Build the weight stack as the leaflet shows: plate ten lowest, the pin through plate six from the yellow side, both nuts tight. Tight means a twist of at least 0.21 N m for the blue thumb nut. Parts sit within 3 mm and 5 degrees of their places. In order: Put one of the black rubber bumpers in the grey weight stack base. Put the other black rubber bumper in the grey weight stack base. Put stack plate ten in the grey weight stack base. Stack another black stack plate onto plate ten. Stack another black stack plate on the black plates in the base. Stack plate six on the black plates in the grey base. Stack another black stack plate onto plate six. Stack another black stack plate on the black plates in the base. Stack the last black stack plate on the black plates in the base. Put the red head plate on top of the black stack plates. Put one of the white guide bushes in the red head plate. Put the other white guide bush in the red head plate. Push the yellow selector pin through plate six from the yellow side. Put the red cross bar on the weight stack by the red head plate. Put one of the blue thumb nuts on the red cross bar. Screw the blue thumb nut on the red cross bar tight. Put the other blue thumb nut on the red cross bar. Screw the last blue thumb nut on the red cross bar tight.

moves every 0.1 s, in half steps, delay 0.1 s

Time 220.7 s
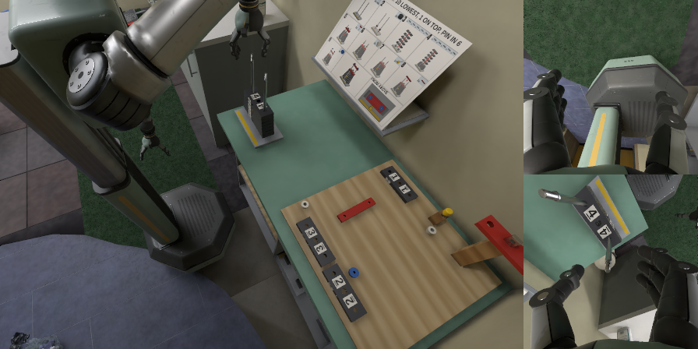C560 R493636455501600500400501506076t500452645i523545647m500546647r477545647e496543384 L343808459490598482597514522126t500576645i523426647m500426647r477426647e363663468

hold
R507498484500498500500
R517494466500496500500
R533490438500494500500
R546490414500492500500
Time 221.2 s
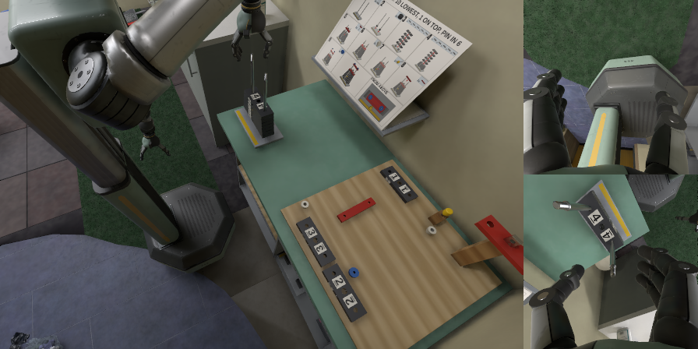C560 R496635448501600500400501504076t500452645i523545647m500546647r477545647e500542377 L343808459490598482597514522126t500576645i523426647m500426647r477426647e363663468

R552498401500490500500
R554506395500490500500e532486402
R550518393500490500500e527492402
R545528393500490500500e524500404
R542538395498490501500
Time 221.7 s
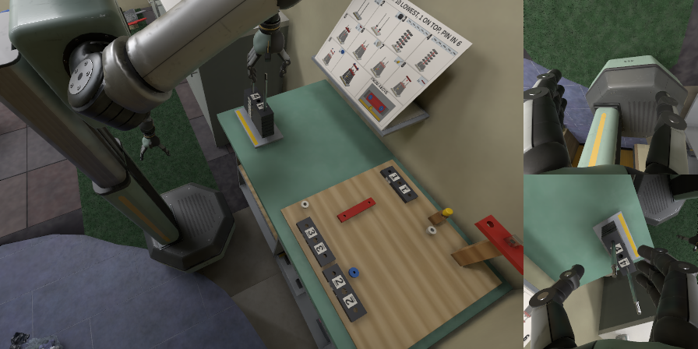C560 R510637420501600501400501494076t500452645i523545647m500546647r477545647e510540350 L343808459490598482597514522126t500576645i523426647m500426647r477426647e363663468

R541544398497490499500
R538550400499490498500
R536552404500490500500
R532554406500490500500
R530556407499490498500e505540420
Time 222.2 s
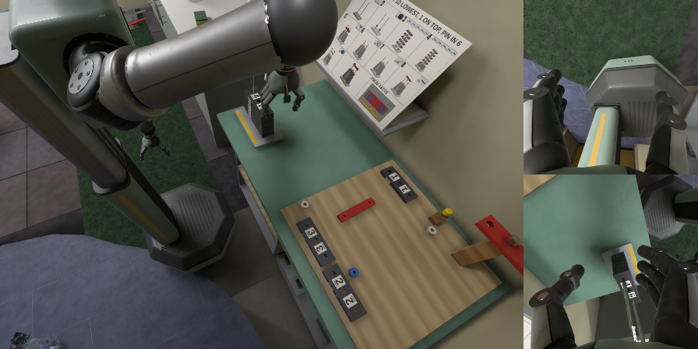C560 R521651393500600501401501485076t500452645i523545647m500546647r477545647e514548327 L343808459490598482597514522126t500576645i523426647m500426647r477426647e363663468

R530558407497490499500e503546419
R530560407498490501500e498552415
R529558408500490500500e492554416
R529558408499490498500e485550418
R530556407499490498500e480554421
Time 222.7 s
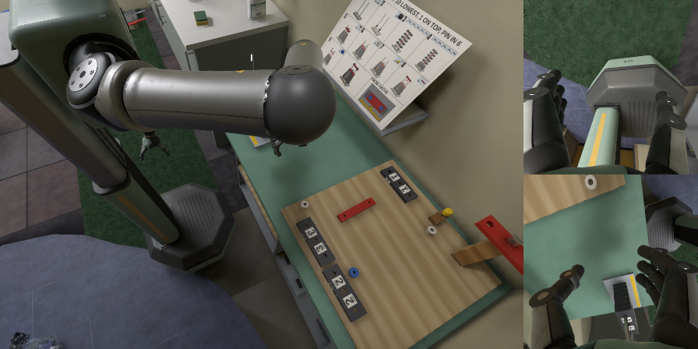C560 R530667367500600500403500475076t500452645i523545647m500546647r477545647e514563304 L344808459490598482597514522126t500576645i523426647m500426647r477426647e363663468

R529556408499490498500e474552422
R529556405499492498500e469552425
R531556404500490500500e465552430
R533556403500490500500e465546442
R532554406499490498500e467538450
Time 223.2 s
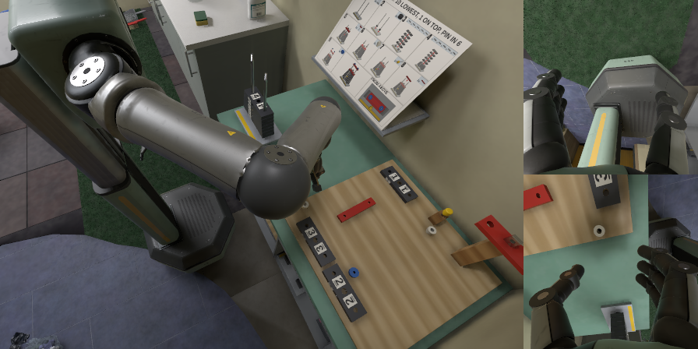C560 R539682341500600500406500466076t500452645i523545647m500546647r477545647e506577286 L343808459490598482597514522126t500576645i523426647m500426647r477426647e363663468

R532554406499490498500e469532456
R532554406500490500500
R530556407500490500500
R531554411499490498500
R526546426499492498500
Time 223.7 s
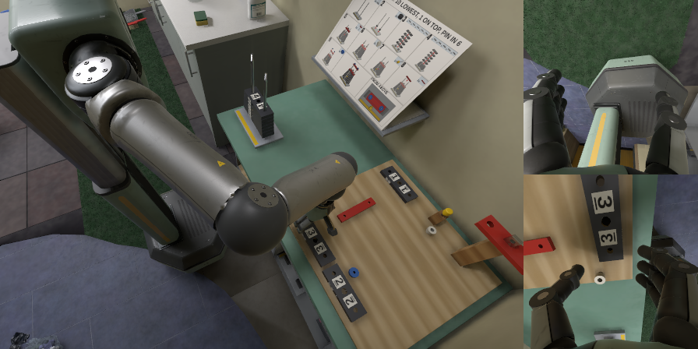C560 R548697315499600500410499457076t500452645i523545647m500546647r477545647e500584278 L343808459490598482597514522126t500576645i523426647m500426647r477426647e363663468

R518534445499494498500
R509520469
R503510486
hold
hold
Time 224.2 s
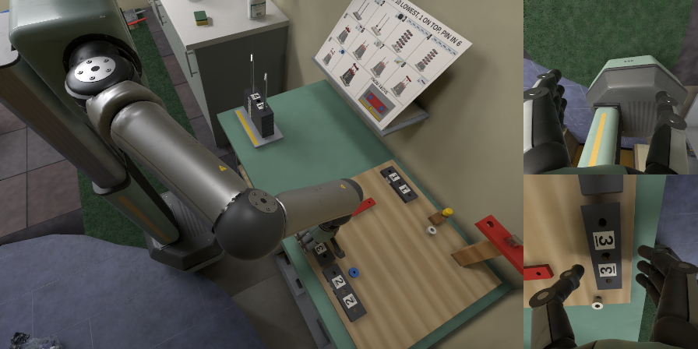C560 R551702307500600499411500455076t500452645i523545647m500546647r477545647e500586278 L343808459490598482597514522126t500576645i523426647m500426647r477426647e363663468

hold
hold
hold
R497498499
R495498499
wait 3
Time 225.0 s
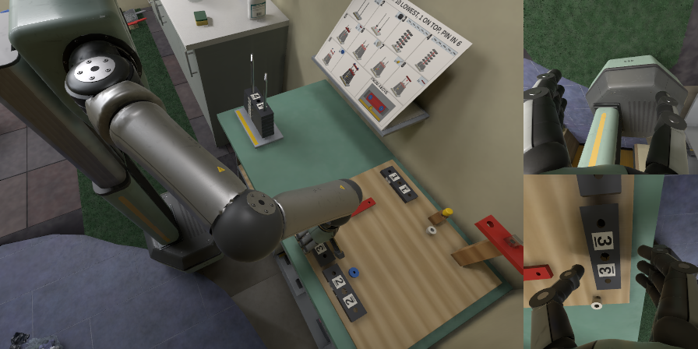C560 R551701306500600499411500455076t500452645i523545647m500546647r477545647e499586277 L343808459490598482597514522126t500576645i523426647m500426647r477426647e363663468

R499510503
R500520504501500502500
R499532505499500503500
R498540504499500503500
R498542504
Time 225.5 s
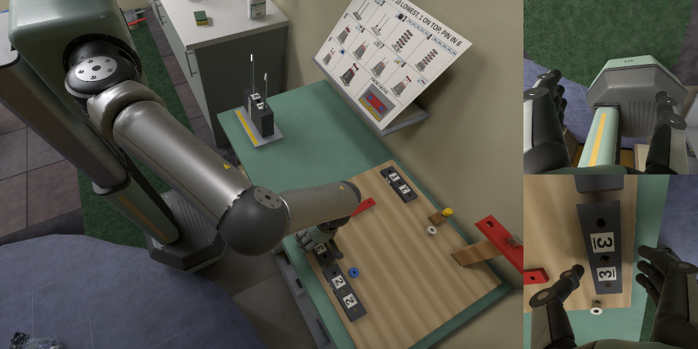C560 R551707307498600499411498455076t500452645i523545647m500546647r477545647e502588281 L343808459490598482597514522126t500576645i523426647m500426647r477426647e363663468

R499536503
R499524503
R498512501
R498506501
hold
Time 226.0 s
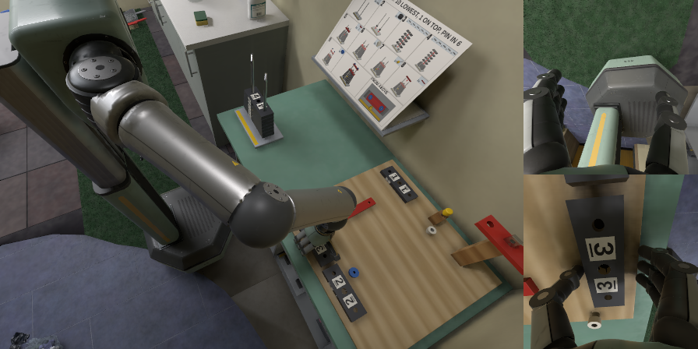C560 R551713307498600499411498455076t500452645i523545647m500546647r477545647e504591283 L343808459490598482597514522126t500576645i523426647m500426647r477426647e363663468

hold
Rt500501500i500499500m500499500r500499500
Rt500505500i500495500m500495500r500495500
hold
Rt500505500i500495500m500495500r500495500
Rt500499500i500495500m500495500r500495500
Rt500499500i500495500m500495500r500495500
